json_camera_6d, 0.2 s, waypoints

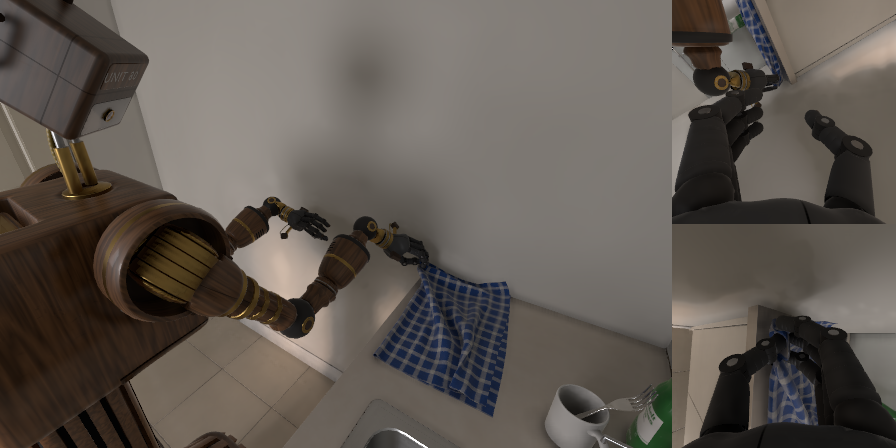R 283 120 1068, 82 46 34, 56 -57 -60, 0, tips 0 -6 142, 23 1 143, 0 12 147, -23 1 143. L -47 34 1176, 85 44 -29, 5 48 88, 49, tips 0 34 145, 23 -33 147, 0 -32 147, -23 -33 147. Camera 1569, -2 -89 -45
{"right": {"position": [0.283, 0.120, 1.068], "rotation": [0.079, -0.685, 0.725, 0.563, -0.569, -0.599], "gripper": 0.000, "thumb": [0.000, -0.006, 0.142], "index": [0.023, 0.001, 0.143], "middle": [0.000, 0.012, 0.147], "ring": [-0.023, 0.001, 0.143]}, "left": {"position": [-0.047, 0.034, 1.176], "rotation": [-0.524, 0.761, -0.383, 0.055, 0.478, 0.876], "gripper": 0.049, "thumb": [0.000, 0.034, 0.145], "index": [0.023, -0.033, 0.147], "middle": [0.000, -0.032, 0.147], "ring": [-0.023, -0.033, 0.147]}}

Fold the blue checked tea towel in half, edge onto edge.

{"right": {"position": [0.276, 0.140, 1.088], "rotation": [0.086, -0.685, 0.724, 0.542, -0.577, -0.611], "gripper": 0.000, "thumb": [0.000, 0.008, 0.135], "index": [0.023, 0.000, 0.142], "middle": [0.000, -0.003, 0.142], "ring": [-0.023, -0.002, 0.142]}, "left": {"position": [-0.047, 0.034, 1.176], "rotation": [-0.524, 0.761, -0.383, 0.055, 0.478, 0.876], "gripper": 0.049, "thumb": [0.000, 0.034, 0.145], "index": [0.023, -0.033, 0.147], "middle": [0.000, -0.033, 0.147], "ring": [-0.023, -0.033, 0.147]}}
